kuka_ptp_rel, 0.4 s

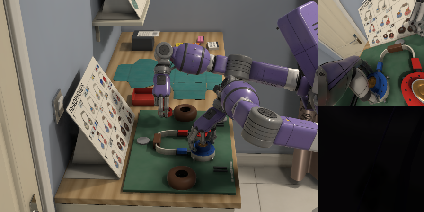R joints 129 9 -55 12 96 -98 -78, 660 -120 86, 0 4 -100, 5 100 4, 47, tips 15 14 124, 24 77 126, 6 76 125, -10 43 56. L joints 143 23 -98 109 75 -103 118, 518 62 59, 3 2 -100, -80 -60 -4, 65, tips 14 -6 124, 24 -86 125, 6 -86 126, -10 -40 66. Torso joints 357. Base. Camera 537 1467 988, 8 -87 -48, -100 -8 -3

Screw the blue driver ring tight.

R: GRIP(31.9)
L: GRIP(51.6)
L: SET_thumb({thumb_x 0.5, thumb_y -7.3, thumb_z 0.0})
L: SET_index({index_x 0.0, index_y 7.6, index_z 0.0})
L: SET_middle({middle_x 0.0, middle_y 7.6, middle_z 0.0})
